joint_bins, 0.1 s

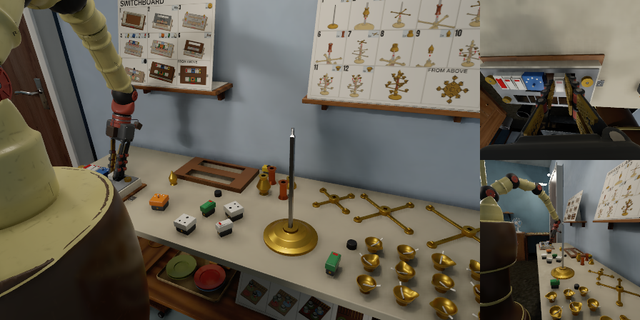R joints -19 51 31 62 20 50 -165, 592 273 69, -29 17 -94, -20 -97 -11, 23. Torso joints 342. Base. Camera -246 -476 593, 85 28 -45, 28 -96 -5

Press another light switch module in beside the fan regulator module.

128 128 128 128 128 128 128 74 128 128 128 128
